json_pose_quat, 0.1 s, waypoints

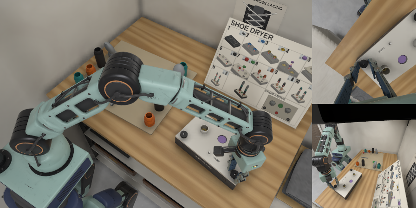R 301 -549 885, 0 -1 -100, 65 76 0, 36. Base. Camera -115 -528 1746, 49 33 -81, 52 -86 -4
{"arm": {"position": [0.301, -0.549, 0.885], "rotation": [0.001, 0.347, 0.938, -0.002], "gripper": 0.036}, "base": [0.000, 0.000, 0.000]}

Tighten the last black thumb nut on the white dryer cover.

{"arm": {"position": [0.302, -0.549, 0.885], "rotation": [0.002, 0.219, 0.976, -0.002]}}
